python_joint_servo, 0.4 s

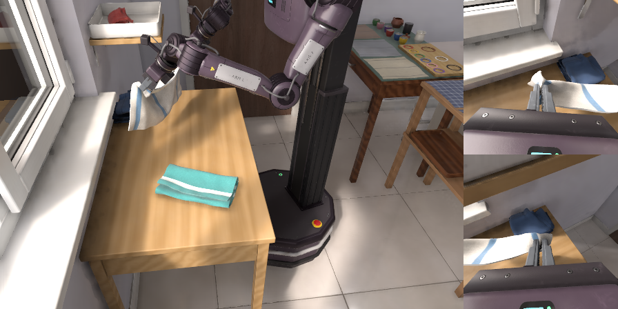R joints 19 62 -58 140 7 -102 95, 402 -250 1025, 56 -45 -69, -62 -78 0, 5. L joints 25 1 -17 93 -58 -63 42, 595 -23 1026, 52 -44 -73, -64 -77 0, 4. Torso joints 823. Base. Camera 707 1032 1577, -29 -72 -64, -93 37 0
right.servo_j([0.329, 1.088, -1.004, 2.443, 0.116, -1.778, 1.664])
right.gripper.move(0.005)
left.servo_j([0.439, 0.015, -0.293, 1.625, -1.010, -1.100, 0.727])
left.gripper.move(0.004)
torso.move(0.823)
base.move(0.000, 0.000, 0.000)

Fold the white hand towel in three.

right.servo_j([0.324, 1.066, -1.088, 2.403, 0.068, -1.743, 1.777])
right.gripper.move(0.007)
left.servo_j([0.383, 0.067, -0.325, 1.627, -0.967, -1.074, 0.697])
left.gripper.move(0.000)
